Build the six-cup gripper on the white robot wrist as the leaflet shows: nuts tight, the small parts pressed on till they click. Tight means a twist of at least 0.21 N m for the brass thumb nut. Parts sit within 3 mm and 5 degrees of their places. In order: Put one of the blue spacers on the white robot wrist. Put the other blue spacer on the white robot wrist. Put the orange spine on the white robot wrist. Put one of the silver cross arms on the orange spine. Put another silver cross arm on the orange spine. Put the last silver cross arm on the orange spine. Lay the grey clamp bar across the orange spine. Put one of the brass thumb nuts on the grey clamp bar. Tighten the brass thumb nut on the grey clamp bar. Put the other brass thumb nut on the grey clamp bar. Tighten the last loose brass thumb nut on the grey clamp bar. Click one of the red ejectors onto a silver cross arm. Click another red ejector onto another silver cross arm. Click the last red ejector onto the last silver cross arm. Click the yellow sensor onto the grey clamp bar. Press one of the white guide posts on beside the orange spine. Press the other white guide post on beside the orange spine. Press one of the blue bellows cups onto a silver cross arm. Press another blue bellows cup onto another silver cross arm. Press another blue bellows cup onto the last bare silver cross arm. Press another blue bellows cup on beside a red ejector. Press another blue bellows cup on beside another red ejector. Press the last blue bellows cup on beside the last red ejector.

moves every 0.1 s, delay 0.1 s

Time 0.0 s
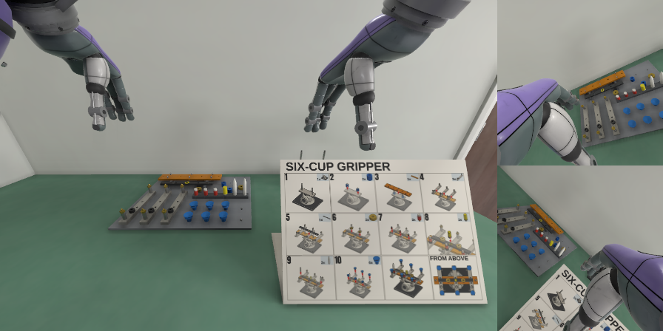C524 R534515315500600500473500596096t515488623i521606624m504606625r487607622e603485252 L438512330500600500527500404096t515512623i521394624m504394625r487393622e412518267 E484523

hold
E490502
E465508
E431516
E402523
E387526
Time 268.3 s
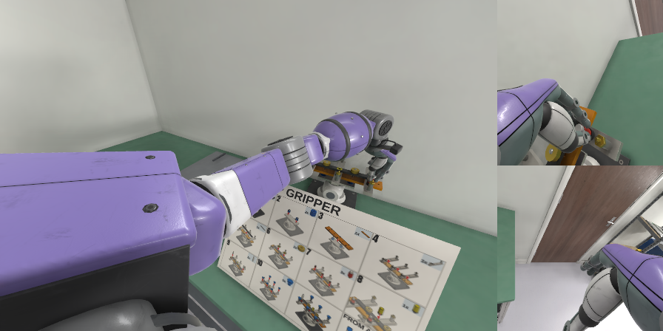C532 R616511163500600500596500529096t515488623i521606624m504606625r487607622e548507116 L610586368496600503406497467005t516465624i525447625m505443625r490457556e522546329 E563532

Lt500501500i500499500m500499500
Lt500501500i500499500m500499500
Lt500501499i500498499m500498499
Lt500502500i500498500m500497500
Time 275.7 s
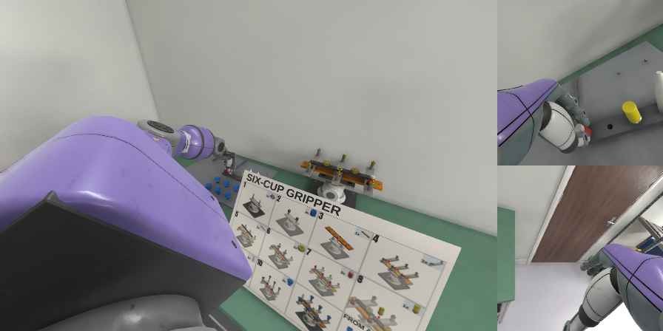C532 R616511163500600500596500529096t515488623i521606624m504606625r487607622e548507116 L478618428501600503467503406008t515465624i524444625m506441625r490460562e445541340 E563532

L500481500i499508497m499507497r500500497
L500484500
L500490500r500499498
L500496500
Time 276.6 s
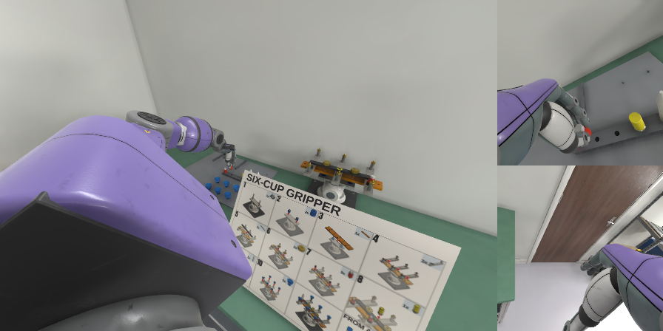C532 R616511163500600500596500529096t515488623i521606624m504606625r487607622e548507116 L478610428501600503467503406007t515465624i524444625m506442625r490458557e443536339 E563532

L530491493500507500500
L542487491500510500500
L548485490499512501500
L552484489499513501500
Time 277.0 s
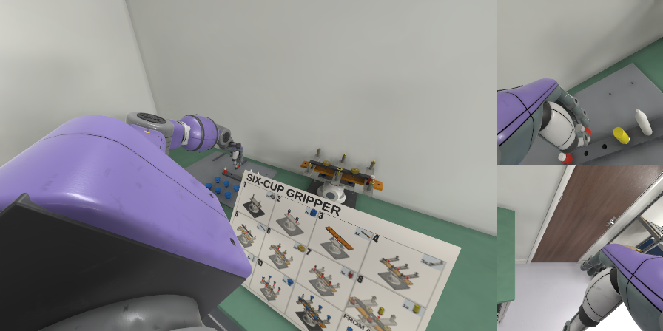C532 R616511163500600500596500529096t515488623i521606624m504606625r487607622e548507116 L489606426501600503458503409007t515465624i524444625m506442625r490457556e444537340 E563532

L553482488500513500500
L555481487500513500500
L554481487500513500500
L553482487500513501500
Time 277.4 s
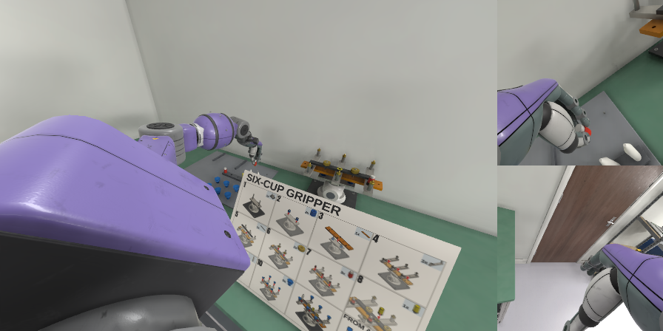C532 R616511163500600500596500529096t515488623i521606624m504606625r487607622e548507116 L512599420500600502441502419007t515465624i524444625m506442625r490457556e451544342 E563532

L553482487499513501500
L554481486499514500500
L551482484500513500500
L551481480500513500500
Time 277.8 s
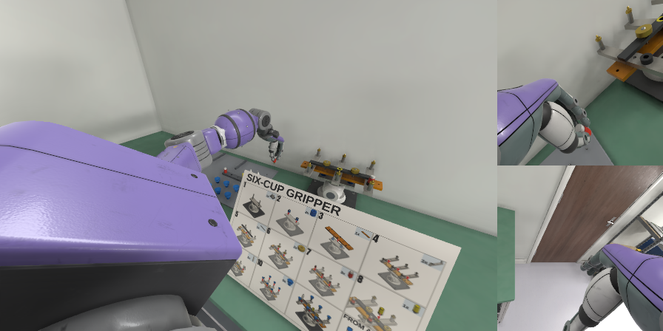C532 R616511163500600500596500529096t515488623i521606624m504606625r487607622e547507116 L533591415500600501427500432007t515465624i524444625m506442625r490457556e465549344 E563532

L550481477500514500500e535496502
L549482475500514500500
L548482472500513501500
L546482469500513501500
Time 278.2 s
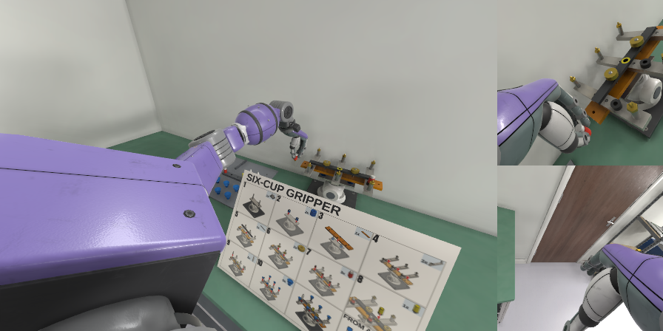C532 R616511163500600500596500529096t515488623i521606624m504606625r487607622e548507116 L554583406500600501415500447007t515465624i524444625m506442625r490457556e480549345 E563532

L543483468500513500500
L541485469499512500500
L540488470499512500500
L539492471499511500500
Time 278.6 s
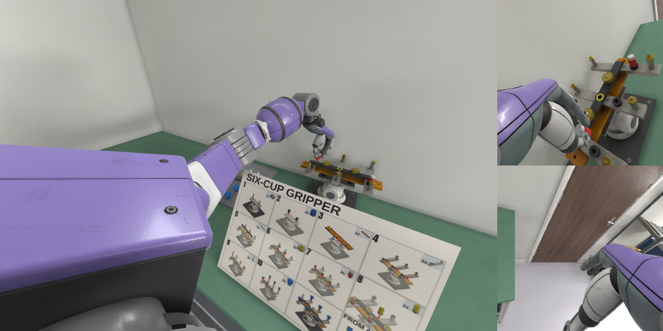C532 R616511163500600500596500529096t515488623i521606624m504606625r487607622e548507116 L573576393499600501407499463007t515465624i524444625m506442625r490457556e493547343 E563532

L532501476500509500500
L523511482500507500500
L513516490500504500500
L505515496
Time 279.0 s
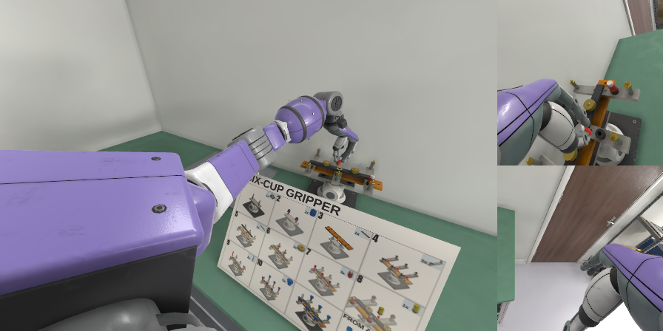C532 R616511163500600500596500529096t515488623i521606624m504606625r487607622e547507116 L586576383499600501403499477007t515465624i524444625m506442625r490457556e503546340 E563532

L500511500
L500507500
L500504500
hold
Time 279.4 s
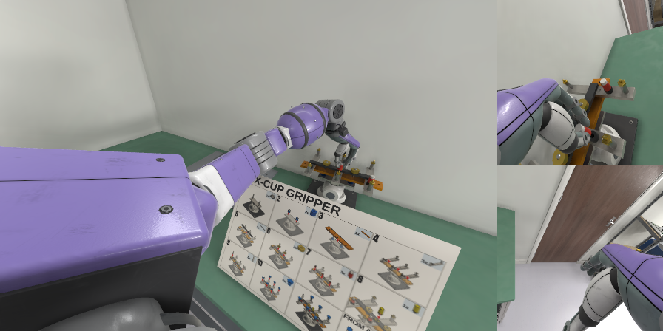C532 R616511163500600500596500529096t515488623i521606624m504606625r487607622e548507116 L587581382499600500403499478007t515465624i524444625m506442625r490457556e504548339 E563532

hold
hold
L500502501
L500504501
L500505500
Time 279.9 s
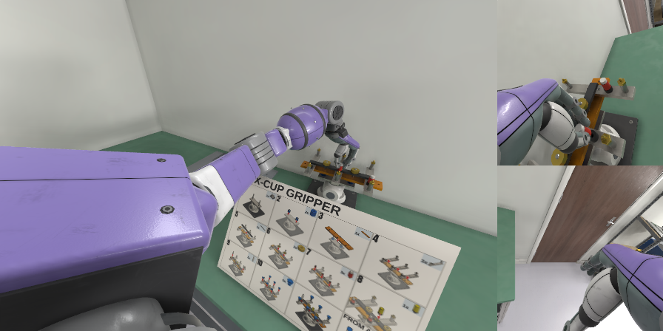C532 R616511163500600500596500529096t515488623i521606624m504606625r487607622e548507116 L587582382499600500403499478007t515465624i524444625m506442625r490457556e504549339 E563532

L500506500
L500507500
L500507500
L500506500
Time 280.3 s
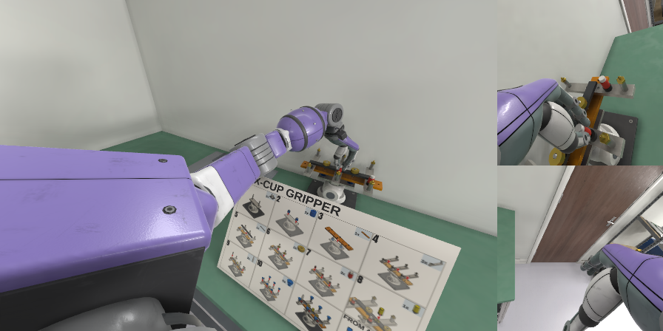C532 R616511163500600500596500529096t515488623i521606624m504606625r487607622e548507116 L588584382499600501403499478007t515465624i524444625m506442625r490457556e504550339 E563532

L500505500
hold
hold
hold
L500499500
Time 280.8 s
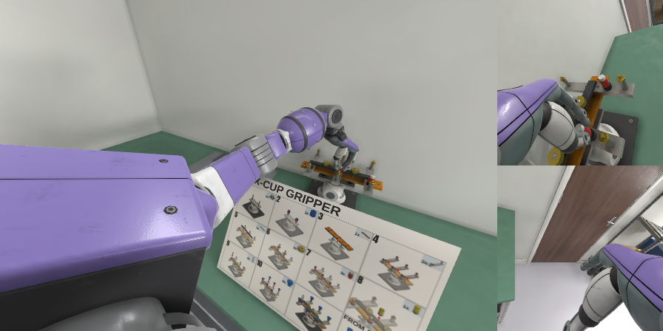C532 R616511163500600500596500529096t515488623i521606624m504606625r487607622e548507116 L588584382499600501403499478007t515465624i524444625m506442625r490457556e504550339 E563532

L499496499
L500497499
L501500501
hold
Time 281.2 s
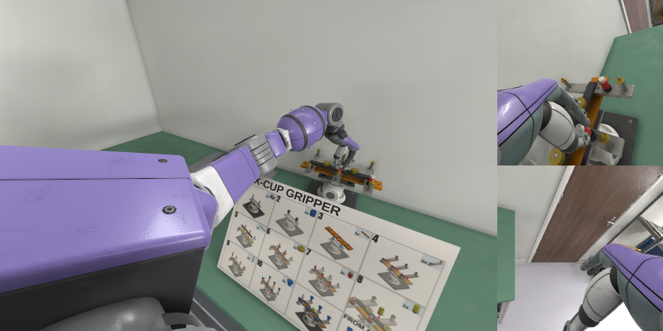C532 R616511163500600500596500529096t515488623i521606624m504606625r487607622e548507116 L587583382499600501403499478007t515465624i524444625m506442625r490457556e504550339 E563532

L501503500
L501505499
L501507500
L501507501
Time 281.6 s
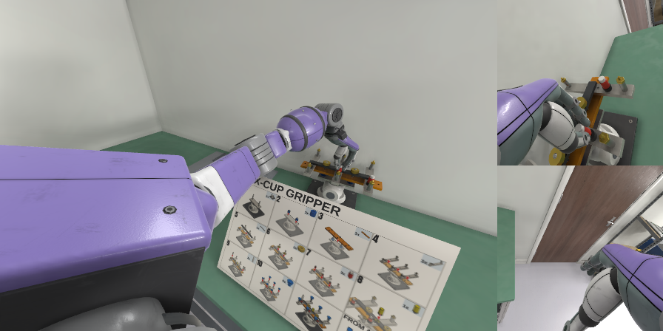C532 R616511163500600500596500529096t515488623i521606624m504606625r487607622e548507116 L587583382499600501403499478007t515465624i524444625m506442625r490457556e504550339 E563532

hold
hold
L500504499
hold
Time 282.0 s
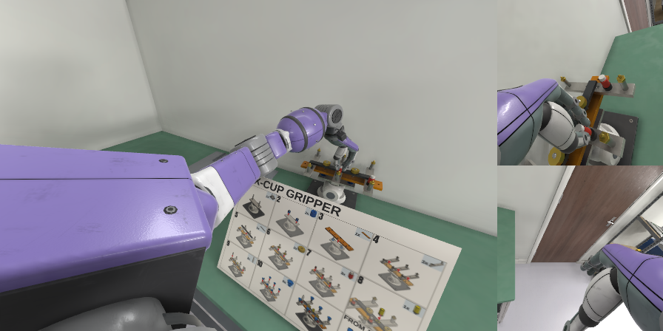C532 R616511163500600500596500529096t515488623i521606624m504606625r487607622e548507116 L588584382499600501403499478007t515465624i524444625m506442625r490457556e504550339 E563532

L500504500
hold
hold
L502503500
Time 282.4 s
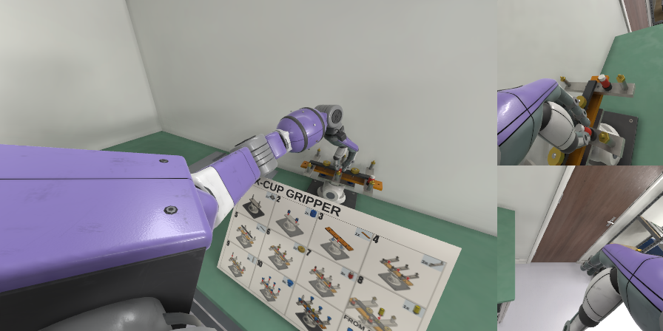C532 R616511163500600500596500529096t515488623i521606624m504606625r487607622e548507116 L588584382499600501403499478007t515465624i524444625m506442625r490457556e504550339 E563532

hold
L502502500
L501503501
L500503500
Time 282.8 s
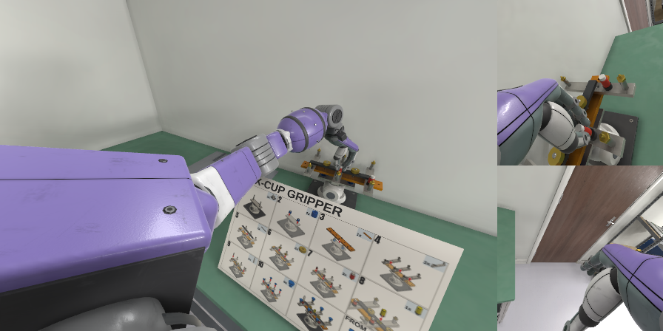C532 R616511163500600500596500529096t515488623i521606624m504606625r487607622e548507116 L588584383499600501403499478007t515465624i524444625m506442625r490457556e505550339 E563532

L499503500
L499503499
L498503499
L499503499
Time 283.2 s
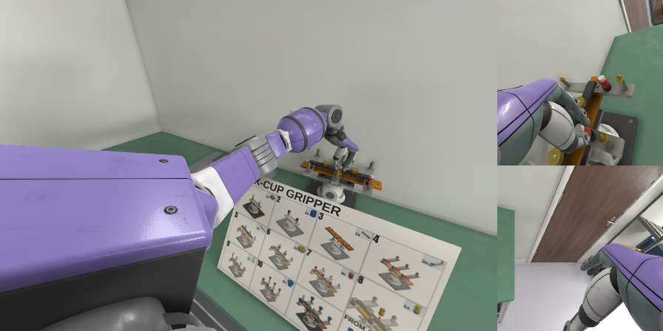C532 R616511163500600500596500529096t515488623i521606624m504606625r487607622e547507116 L588584382499600501403499478007t515465624i524445625m506442625r490457556e504550339 E563532

L500504500
L501504500
L502504501
L501504502
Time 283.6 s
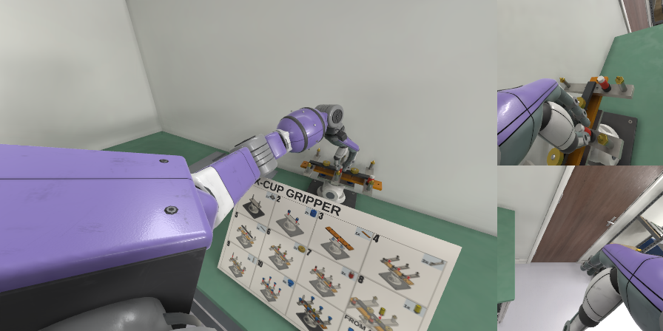C532 R616511163500600500596500529096t515488623i521606624m504606625r487607622e548507116 L588584382499600501403499478007t515465624i524445625m506442625r490457556e504550340 E563532

L500504502
L500503501
L500503501
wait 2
L500500501
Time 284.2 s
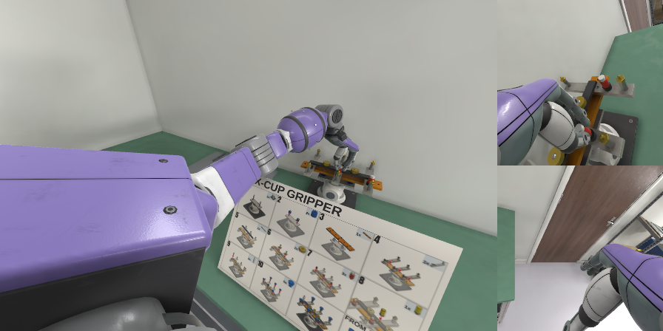C532 R616511163500600500596500529096t515488623i521606624m504606625r487607622e548507116 L588584383499600501403499478007t515465624i524445625m506442625r490457556e504550339 E563532

L500496501
L501494501
L502494501
L502498500e500495501
